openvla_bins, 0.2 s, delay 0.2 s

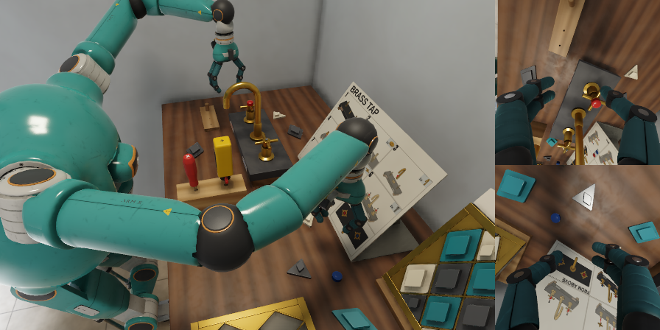R 199 127 715, 2 76 66, -76 -41 50, 43, tips 0 -31 146, 12 30 147, -12 30 147. L -68 -283 1098, 3 76 65, 85 -36 38, 69, tips 0 43 146, 12 -42 147, -12 -42 147. Base. Camera 692, -2 -76 -65

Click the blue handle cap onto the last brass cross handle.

131 146 122 129 149 146 86 128 128 128 128 128 128 128 128 128 127 128 128 128 128 128 139 128 128 128 128 128 128 128 128 128 128 128 128
